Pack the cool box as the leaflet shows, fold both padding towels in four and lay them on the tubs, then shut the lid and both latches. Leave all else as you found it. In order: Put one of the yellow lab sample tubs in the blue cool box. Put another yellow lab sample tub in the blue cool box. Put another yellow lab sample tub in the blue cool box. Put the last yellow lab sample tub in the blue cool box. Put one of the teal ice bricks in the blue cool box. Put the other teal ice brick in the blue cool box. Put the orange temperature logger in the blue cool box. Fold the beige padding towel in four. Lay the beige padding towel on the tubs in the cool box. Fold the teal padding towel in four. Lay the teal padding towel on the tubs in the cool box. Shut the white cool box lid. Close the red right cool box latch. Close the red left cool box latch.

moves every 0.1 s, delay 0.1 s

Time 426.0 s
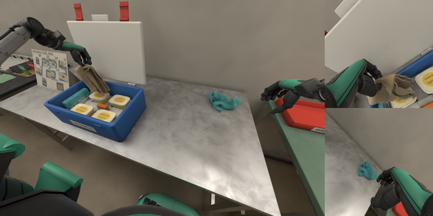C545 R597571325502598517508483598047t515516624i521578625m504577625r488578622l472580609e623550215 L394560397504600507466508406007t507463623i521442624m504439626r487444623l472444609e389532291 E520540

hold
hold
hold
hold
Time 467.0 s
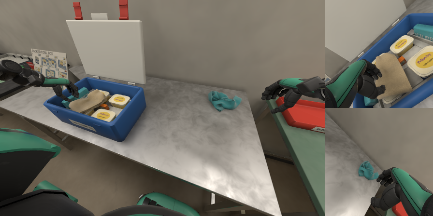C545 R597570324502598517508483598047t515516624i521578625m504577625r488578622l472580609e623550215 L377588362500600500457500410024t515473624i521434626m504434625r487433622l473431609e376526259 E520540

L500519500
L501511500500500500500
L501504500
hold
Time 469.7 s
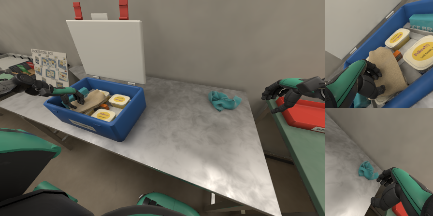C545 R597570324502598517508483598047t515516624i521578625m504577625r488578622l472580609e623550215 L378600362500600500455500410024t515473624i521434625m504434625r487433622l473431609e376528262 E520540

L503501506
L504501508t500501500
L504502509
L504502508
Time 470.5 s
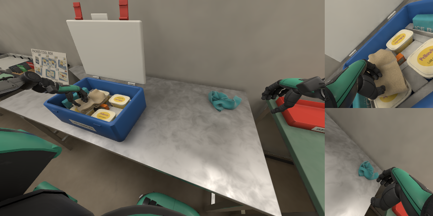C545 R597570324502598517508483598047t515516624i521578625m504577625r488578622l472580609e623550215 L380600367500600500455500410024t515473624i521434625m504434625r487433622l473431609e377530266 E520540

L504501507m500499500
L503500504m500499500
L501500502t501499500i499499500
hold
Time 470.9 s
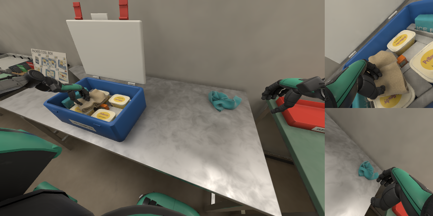C545 R597570324502598517508483598047t515516624i521578625m504577625r488578622l472580609e623550215 L382600369500600500455500410025t515473624i521433626m504433626r487433622l473431609e378531269 E520540

Lm500501500
Li500500499
hold
Li501501500
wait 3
L500498500t500501500i500498500m500497500r500498500l500498500
L499495500501501499500t500506500i500494500m500493500r500494500l500494500
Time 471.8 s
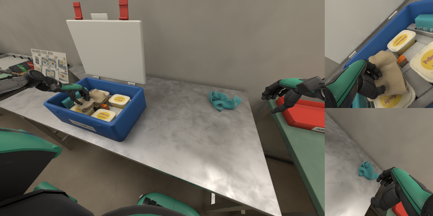C545 R597570324502598517508483598047t515516624i521578625m504577625r488578622l472580609e623550215 L382600369500600500455500410025t515473624i521433626m504434626r487433622l473431609e378531269 E520540

L499491498502502498500t501507500r500494500l500494500
L498490496504503498500t501507500
L496492494506506497500t500503500
L495496491507509495500
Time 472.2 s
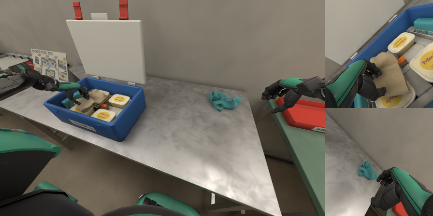C545 R597570324502598517508483598047t515516624i521578625m504577625r488578622l472580609e623550215 L381597369501600503453503412037t516479624i521428626m504427626r487427622l473425609e377530267 E520540

L495500489507511494500t499499500
L495501488507511495500
L496500490506510496500
L497499493505507497500
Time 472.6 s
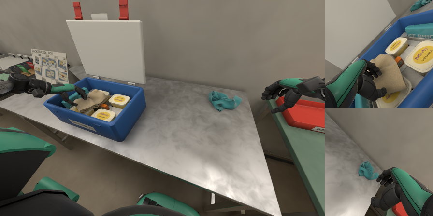C545 R597570324502598517508483598047t515516624i521578625m504577625r488578622l472580609e623550215 L380596365509599512442515420038t515480624i521427626m504427626r487427622l473425609e377530264 E520540

L498499496503503498500
hold
hold
L501500500
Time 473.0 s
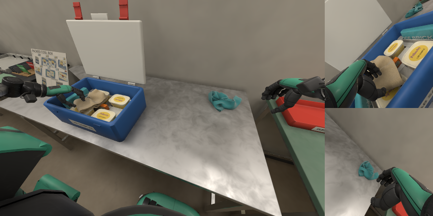C545 R597570324502598517508483598047t515516624i521578625m504577625r488578622l472580609e623550215 L379596363513598516438521425037t515480624i521427626m504427626r487427622l473425609e376531262 E520540

hold
L500501500
L500502499
L500504499
L500505499
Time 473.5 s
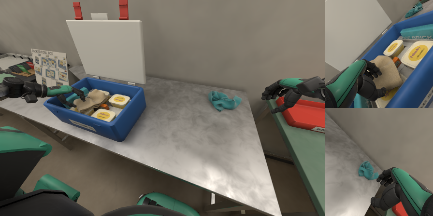C545 R597570324502598517508483598047t515516624i521578625m504577625r488578622l472580609e623550215 L379597363513598516438521425037t515480624i521427626m504427626r487427622l473425609e376531262 E520540

L500506499
L500506499
L500506500
L500505500
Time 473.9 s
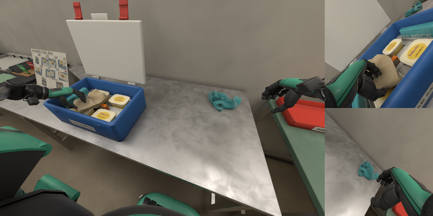C545 R597570324502598517508483598047t515516624i521578625m504577625r488578622l472580609e623550215 L379599363513598516438521425037t515479624i521427626m504427626r487427622l473425609e376531263 E520540

L500505500
L500506500
L500507500
L500507500
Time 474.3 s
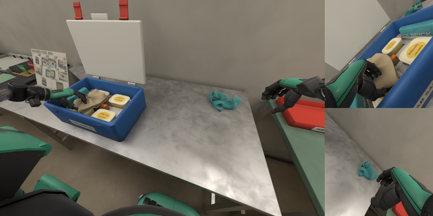C545 R597570324502598517508483598047t515516624i521578625m504577625r488578622l472580609e623550215 L379601363513598516438521425037t515479624i521427626m504427625r487427622l473425609e376532264 E520540

L500499500
hold
Lt501501500
hold
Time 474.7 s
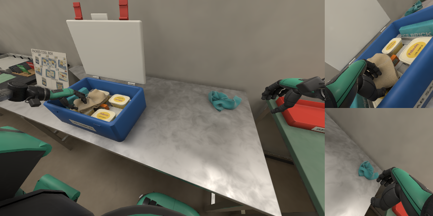C545 R597570324502598517508483598047t515516624i521578625m504577625r488578622l472580609e623550215 L379601363513598516438521425037t515479624i521427626m504427625r487427622l473425609e376532263 E520540

Li499500499
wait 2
L499502500501501498500
L499502500502501497500
L500502500503500497500
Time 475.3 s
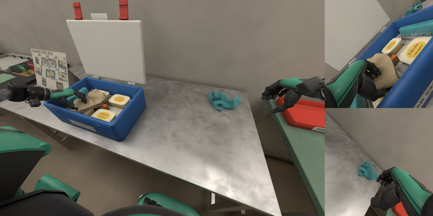C545 R597570324502598517508483598047t515516624i521578625m504577625r488578622l472580609e623550215 L379601363514598517437522425037t515479624i520427625m504427625r487427622l473425609e376532264 E520540

L500501500503500497500i501500501
L500502500502500498500
L500502500
Lm500500499
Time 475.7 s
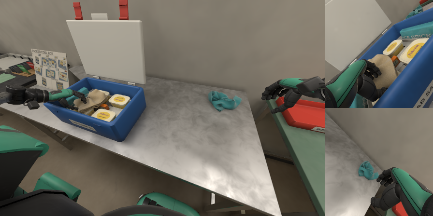C545 R597570324502598517508483598047t515516624i521578625m504577625r488578622l472580609e623550215 L379601363518596520438527426037t515479624i521427625m504427625r487427622l473425609e376532263 E520540

hold
Lt500500501
hold
Lt500497501i500505500m500503501r500505500l500504500
Lt500495500i500506500m500504501r500506500l500505500
Lt500494500i500506500l500505500
L500501501t500493500i500507500m500505500r500506500l500505500
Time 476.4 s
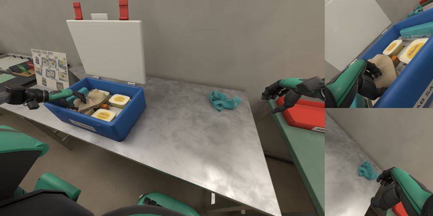C545 R597570324502598517508483598047t515516624i521578625m504577625r488578622l472580609e623550215 L379601363518596520438527426033t515477625i521430626m504428626r487430622l472428609e376532263 E520540

Li500507500m500506500r500506500l500505500
L500501500t500493499i500508499r500506500l500505500
Lt500493499i500509499m500506499r500507499l500505500
Lt500493499i500508499m500507499r500507499l500505500
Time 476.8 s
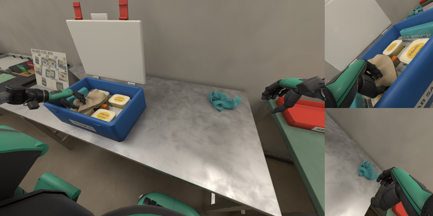C545 R597570324502598517508483598047t515516624i521578625m504577625r488578622l472580609e623550215 L379601363518596521438527426023t515472625i521436626m504433626r487436622l472434609e376532263 E520540

Li500508499r500507499l500505500
L499502500t501493500i499508499m500506500r500506500l500505500
Lt501498500i499503499m500506500r500505500l500505500
Lm500506500r500506500l500505500
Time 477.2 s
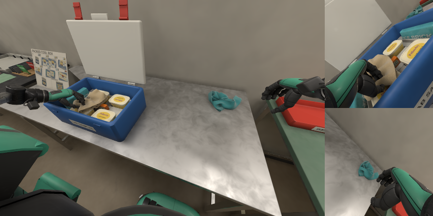C545 R597570324502598517508483598047t515516624i521578625m504577625r488578622l472580609e623550215 L379601363518596521438527426015t514469625i522440627m504438626r487443622l472440609e376532263 E520540

Lm500507499r501507499l500505500
Lt501495499i500503499m500503499r501505499
L499502500t501490498i500506499m500503498r501501499
Lt502485496i500508498m501504498
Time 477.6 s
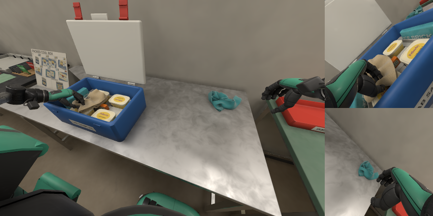C545 R597570324502598517508483598047t515516624i521578625m504577625r488578622l472580609e623550215 L379601363518596521438528426015t514471625i521440626m504441627r487449622l472446609e376532263 E520540

Lt502483495i500509497m501505498
Lr500501500
Li499508497
hold
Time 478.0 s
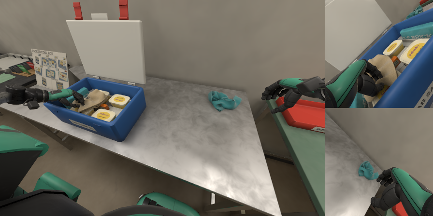C545 R597570324502598517508483598047t515516624i521578625m504577625r488578622l472580609e623550215 L379601363518596521438527426008t514465624i521442626m504442626r488447622l472447609e376532263 E520540

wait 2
Lt502486496i499509497m500505498
L500501500t503478492i499513495m500507497
L500497500500499500500t503477491i499514495
L500491501499497501500
L500483502499495501500t504478491m500508497
L501477503499494501500r500502499
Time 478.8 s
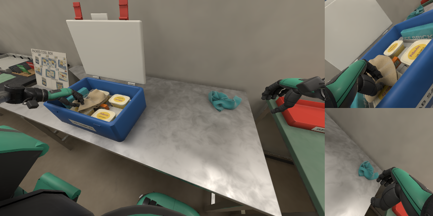C545 R597570324502598517508483598047t515516624i521578625m504577625r488578622l472580609e623550215 L379599363517596521439527425006t514463624i521442626m504442626r488448622l472447609e376532262 E520540

L503475504499495501500l501501500
L504475506498495501500i500514495
L505477509498495501500t504477491
L505478511498495501500
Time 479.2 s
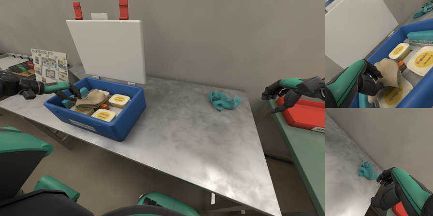C545 R597570324502598517508483598047t515516624i521578625m504577625r488578622l472580609e623550215 L380590365514597520445524420005t513463624i521443626m503443626r488449622l473447609e376529259 E520540

L506478512499495501500r500501500l500501500
L507478512499495501500i498514495m501508497
L507478512499495501500
L506478513499495501500
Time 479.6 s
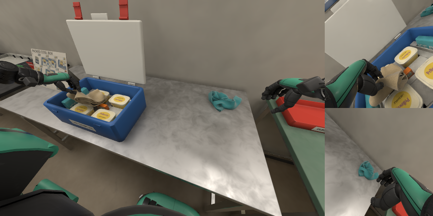C545 R597570324502598517508483598047t515516624i521578625m504577625r488578622l472580609e623550215 L382581369511598519451522416005t513463624i522443626m504443626r487449622l473448609e376527260 E520540

L505477514499495501500r500501500
L505477514499496501500t504476491
L506479515499496500500
L507481516499496500500i498514494
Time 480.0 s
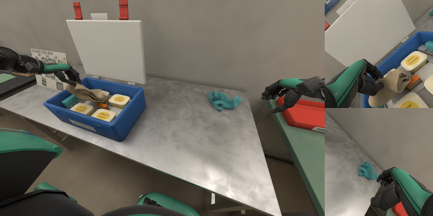C545 R597570324502598517508483598047t515516624i521578625m504577625r488578622l472580609e623550215 L384572375509598518456520412005t513463624i522444626m504443626r487450622l473448609e377527264 E520540

L508481516499497500500i498515494r500501500l500501500
L508481516500497501500m501509496
L507481517500496501500
L506481517500496501500
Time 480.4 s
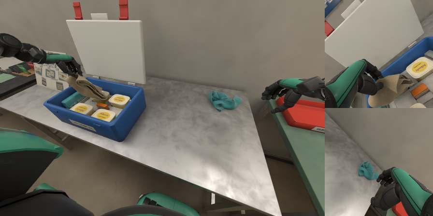C545 R597570324502598517508483598047t515516624i521578625m504577625r488578622l472580609e623550215 L387564382508598517460519410004t513463624i522444626m504443626r487450622l473449609e378528270 E520540

L507483517499497500500
L507485517499497500500
L506488514499497501500
L504490509500498501500
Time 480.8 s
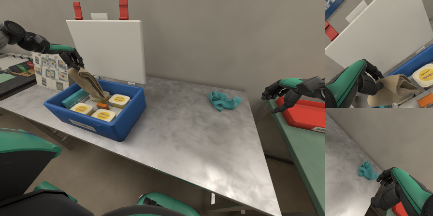C545 R597570324502598517508483598047t515516624i521578625m504577625r488578622l472580609e623550215 L390557389507598516465517408004t513463624i522444626m505443626r487450622l473449609e382532278 E520540

L502494504
hold
hold
hold
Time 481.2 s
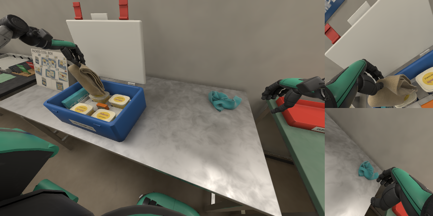C545 R597570324502598517508483598047t515516624i521578625m504577625r488578622l472580609e623550215 L391555391506599516466517407004t513463624i522444626m505443626r487450622l473449609e383533281 E520540

hold
hold
hold
hold
